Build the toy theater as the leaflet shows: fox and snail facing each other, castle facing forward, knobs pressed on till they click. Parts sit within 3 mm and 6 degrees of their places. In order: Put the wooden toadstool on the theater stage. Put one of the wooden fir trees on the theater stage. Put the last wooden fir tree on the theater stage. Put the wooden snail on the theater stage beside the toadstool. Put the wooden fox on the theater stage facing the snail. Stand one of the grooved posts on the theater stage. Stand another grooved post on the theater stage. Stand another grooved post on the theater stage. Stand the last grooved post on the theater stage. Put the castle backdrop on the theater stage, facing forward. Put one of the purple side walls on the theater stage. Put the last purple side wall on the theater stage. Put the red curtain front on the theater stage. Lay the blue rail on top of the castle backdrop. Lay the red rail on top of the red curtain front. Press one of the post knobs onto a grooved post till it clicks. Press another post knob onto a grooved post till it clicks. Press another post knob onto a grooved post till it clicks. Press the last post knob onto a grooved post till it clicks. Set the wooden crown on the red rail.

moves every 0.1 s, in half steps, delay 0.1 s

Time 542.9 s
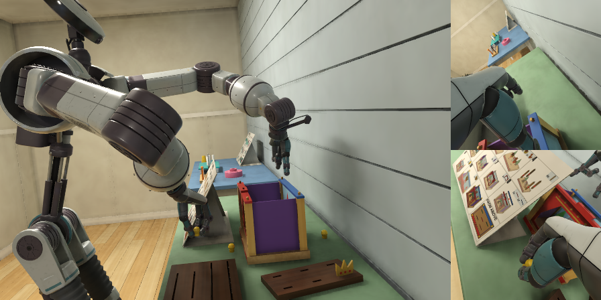C507 R467599543500600500573499569007t522543653i529569653m506572654e460507416 L550562592500600500507500400086t521514652i521370653m508446593e485464643

R554432509500494500500t499505499i500499500e520434504
R554432511500494500500
R550430515498494500500
R544426519500494500500e518432514
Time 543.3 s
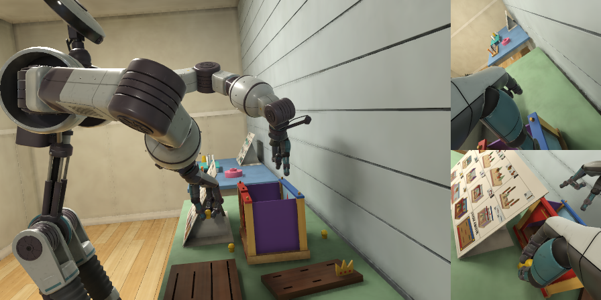C507 R478585545501600500570499572008t521543653i529569654m506572654e464493416 L550562592500600500507500400086t521514652i521370653m508446593e485465643

R540424519500492500500
R538424519500492500500
R532424519500492500500
R530424519500492500500e510430514
